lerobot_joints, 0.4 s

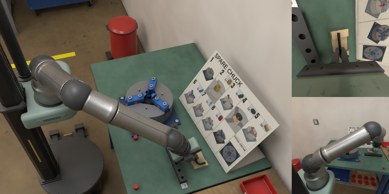R joints 76 60 42 81 -22 30 -129, 541 -476 28, 51 -1 -86, 86 -1 51, 7. Torso joints 541. Base. Camera 155 -967 1140, 21 59 -78, 95 -31 1
{"j1.pos": 75.8, "j2.pos": 60.0, "j3.pos": 42.2, "j4.pos": 80.9, "j5.pos": -22.0, "j6.pos": 29.6, "j7.pos": -128.8, "grip.pos": 6, "t1.pos": 541.1, "forward.pos": 0.0, "left.pos": 0.0, "turn_left.pos": 0.0}

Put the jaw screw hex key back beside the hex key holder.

{"j1.pos": 75.8, "j2.pos": 60.8, "j3.pos": 42.2, "j4.pos": 80.7, "j5.pos": -22.3, "j6.pos": 29.4, "j7.pos": -129.5, "grip.pos": 0, "t1.pos": 541.1, "forward.pos": 0.0, "left.pos": 0.0, "turn_left.pos": 0.0}
